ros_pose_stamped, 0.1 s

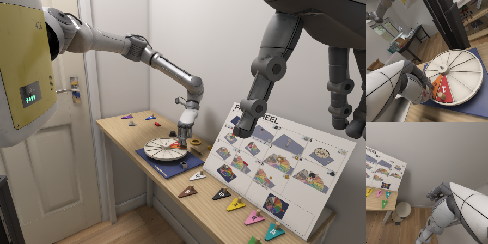R 514 -333 438, 0 0 -100, 100 0 0, 104, tips 9 -10 133, 25 112 135, 7 113 135, -11 113 131. L 526 342 65, 2 -10 -99, 46 88 -7, 2, tips 17 -41 134, 26 -60 136, 7 -58 135, -11 -46 60. Base. Camera 359 -524 519, 17 91 -38, 99 -16 5
right_pose: {position: {x: 0.5140, y: -0.3328, z: 0.4384}, orientation: {x: -0.707, y: -0.707, z: 0.000, w: 0.001}}
right_gripper: {position: 0.1037}
right_thumb: {thumb_x: 0.0088, thumb_y: -0.0099, thumb_z: 0.1331}
right_index: {index_x: 0.0249, index_y: 0.1122, index_z: 0.1349}
right_middle: {middle_x: 0.0065, middle_y: 0.1127, middle_z: 0.1353}
right_ring: {ring_x: -0.0114, ring_y: 0.1131, ring_z: 0.1313}
left_pose: {position: {x: 0.5258, y: 0.3423, z: 0.0652}, orientation: {x: 0.238, y: 0.970, z: -0.044, w: 0.024}}
left_gripper: {position: 0.0021}
left_thumb: {thumb_x: 0.0169, thumb_y: -0.0406, thumb_z: 0.1340}
left_index: {index_x: 0.0259, index_y: -0.0602, index_z: 0.1356}
left_middle: {middle_x: 0.0070, middle_y: -0.0577, middle_z: 0.1350}
left_ring: {ring_x: -0.0108, ring_y: -0.0462, ring_z: 0.0602}
base: {forward: 0.0000, left: 0.0000, turn_left: 0.000}

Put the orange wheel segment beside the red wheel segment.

right_pose: {position: {x: 0.5151, y: -0.3329, z: 0.4380}, orientation: {x: -0.707, y: -0.707, z: 0.001, w: 0.001}}
left_pose: {position: {x: 0.5283, y: 0.3419, z: 0.0611}, orientation: {x: 0.236, y: 0.970, z: -0.049, w: -0.003}}
left_gripper: {position: 0.0001}
left_thumb: {thumb_x: 0.0169, thumb_y: -0.0416, thumb_z: 0.1340}
left_index: {index_x: 0.0259, index_y: -0.0612, index_z: 0.1356}
left_middle: {middle_x: 0.0073, middle_y: -0.0576, middle_z: 0.1349}
left_ring: {ring_x: -0.0108, ring_y: -0.0465, ring_z: 0.0605}
base: {forward: -0.0001, left: 0.0000, turn_left: 0.000}
